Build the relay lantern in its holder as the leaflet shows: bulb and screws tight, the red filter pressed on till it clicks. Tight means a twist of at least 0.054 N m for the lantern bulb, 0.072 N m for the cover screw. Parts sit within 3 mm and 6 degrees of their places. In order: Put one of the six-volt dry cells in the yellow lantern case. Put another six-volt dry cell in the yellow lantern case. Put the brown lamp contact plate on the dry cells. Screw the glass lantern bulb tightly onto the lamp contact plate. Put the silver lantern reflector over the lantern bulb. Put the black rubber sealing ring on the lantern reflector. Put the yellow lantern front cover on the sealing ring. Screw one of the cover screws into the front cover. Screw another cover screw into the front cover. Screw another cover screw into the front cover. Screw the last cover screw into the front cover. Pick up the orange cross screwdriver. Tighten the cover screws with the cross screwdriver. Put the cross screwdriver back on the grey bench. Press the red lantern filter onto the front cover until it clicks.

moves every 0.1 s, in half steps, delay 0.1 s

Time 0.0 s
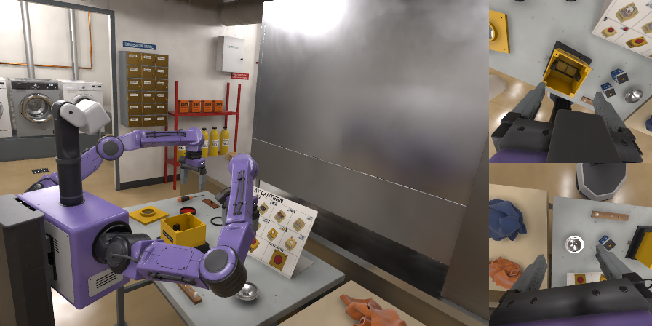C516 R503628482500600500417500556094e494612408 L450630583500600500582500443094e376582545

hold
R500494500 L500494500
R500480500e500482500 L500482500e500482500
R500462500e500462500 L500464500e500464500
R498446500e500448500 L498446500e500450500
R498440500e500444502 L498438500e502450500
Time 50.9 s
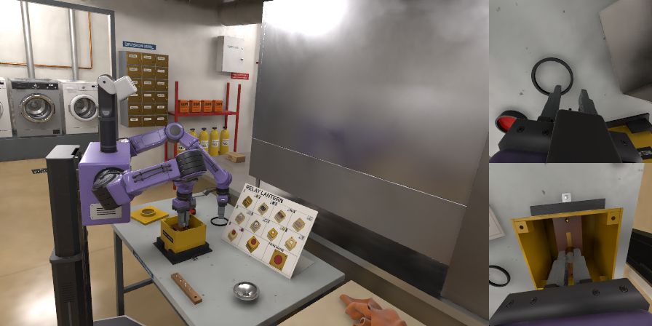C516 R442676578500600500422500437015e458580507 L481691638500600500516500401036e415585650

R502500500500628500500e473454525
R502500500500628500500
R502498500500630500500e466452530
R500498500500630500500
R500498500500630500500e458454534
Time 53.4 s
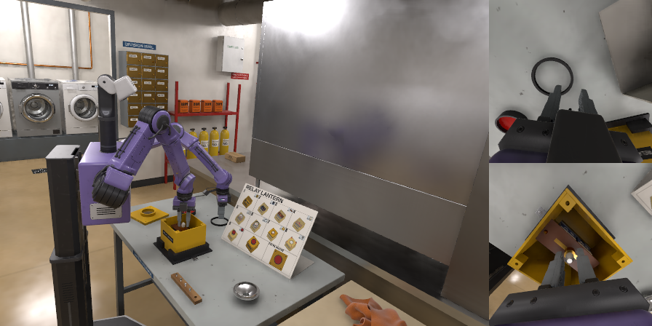C516 R442676579500600500600500509026e420551538 L481691639500600500516500401036e415585650

R498500498500378500500
R500500498500368500500
R502500500500368500500e558518459
R500500500500368500500
R500500500500370500500e562528455
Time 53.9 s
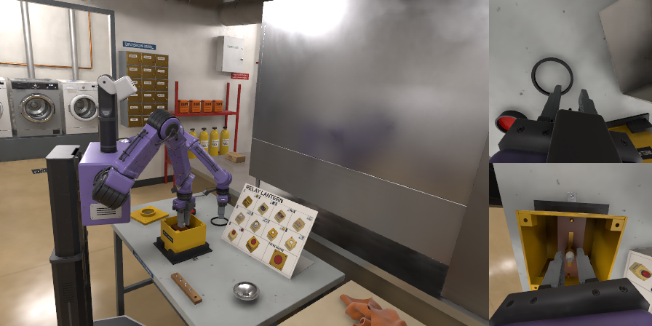C516 R442676578500600500552500586026e430553530 L481691638500600500516500401036e415585650

R500500500500368498500
R500500500500368498500e560538453
R500500498500368500500
R500500500500370500500
R500500500500370500500e548546460
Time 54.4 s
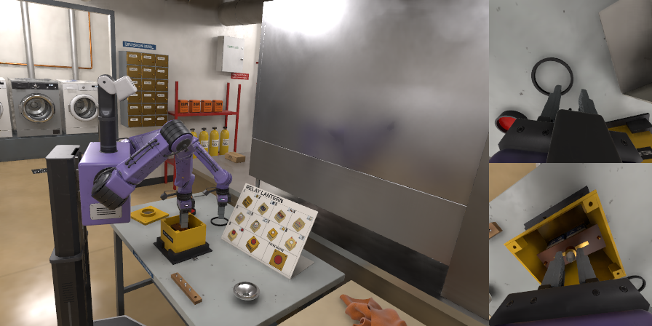C516 R442676578500600500453500588026e444560520 L481691638500600500516500401036e415585650

R500500500500368500500
R500500498500368500500e544554462
R500502500500368500500
R500502500500370498500e533550472
R500500500500370498500
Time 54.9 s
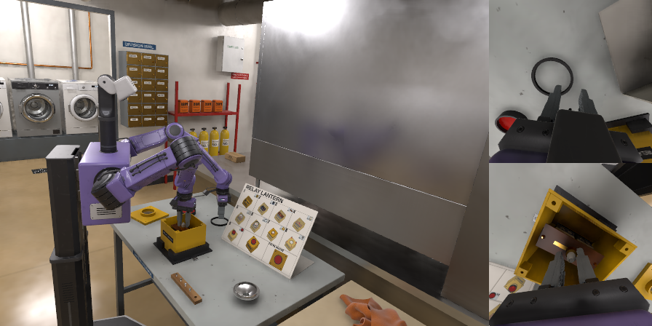C516 R442676578500600500400500506026e454571511 L481691638500600500516500401036e415585650

R498500500500368500500e527552475
R498500500498368500500
R500500500500368500500e523552477
R500500500500368498500
R500500498500368500500e517548481
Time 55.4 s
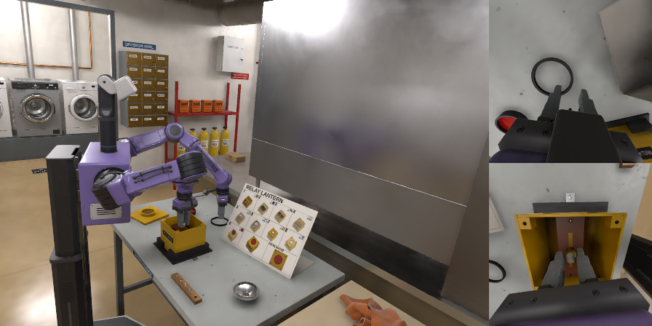C516 R442676579500600500443500418026e459582506 L481691638500600500516500401036e415585650

R498502498500368500500
R500502500500368500500e513546485
R500500500500368500500e511544487
R500500500500368500500
R500500500500368500500e509544486
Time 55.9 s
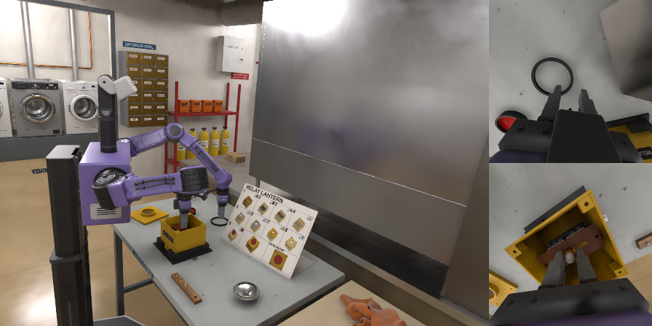C516 R442676578500600500541500409026e463592502 L481691638500600500516500401036e415585650

R500500500500368500500
R500500500500368500500e507544488
R500500500500368500500
R498500500500368500500e505540488
R500500500500376500500
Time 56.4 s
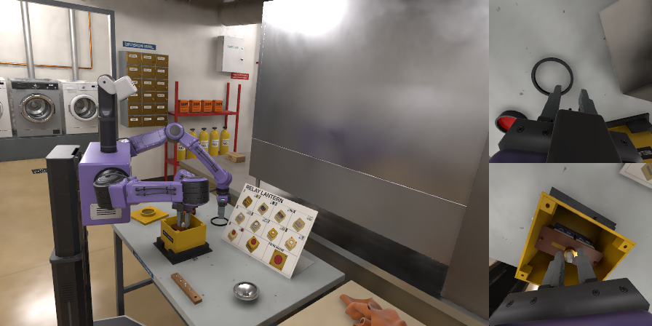C516 R442676578500600500599500487026e464601500 L481691638500600500516500401036e415585650

R500502500500414500500
R500502500500456500500
hold
hold
hold
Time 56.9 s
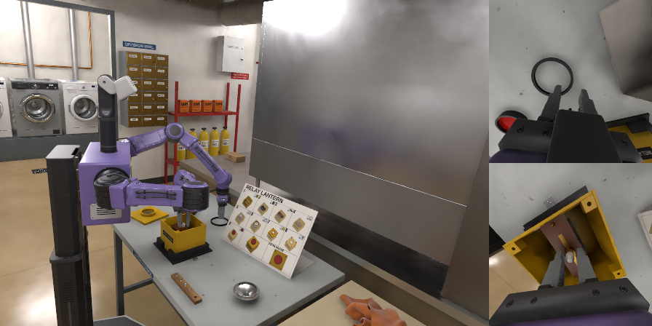C516 R442676578500600500593500536026e464606499 L481691638500600500516500401036e415585650

R500498500500504500484
R500498500500514500500
R500500500500550500500e500492500
R500500500500590500500
R500500500500616500500e498470506
R500500500500626500500
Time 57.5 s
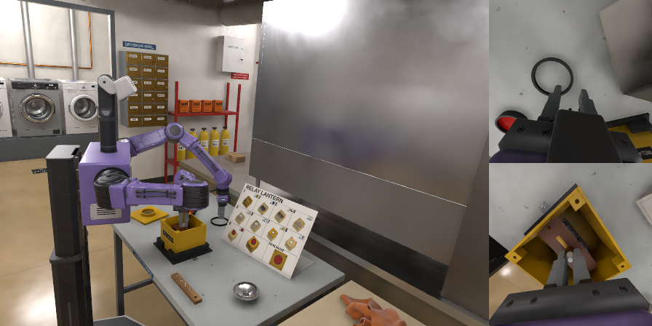C516 R442676578500600500600500510015e464604499 L481691638500600500516500401036e415585650

R500500500500626500500e496464508
R500500500500626500500
R500500500500626500500e494464510
R502500500500628498500e494464510
R502500500500628498500
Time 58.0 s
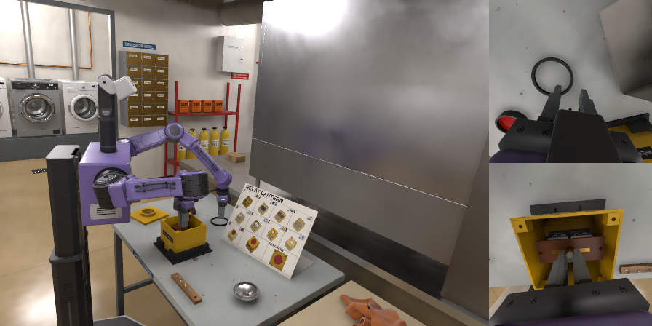C516 R442676578500600500564500423015e463595501 L481691638500600500516500401036e415585650

R502500500500628498500e491462512
R502500500500626500500
R502500500500626500500
R502500500500626500500e485456515
R502500500500628498500
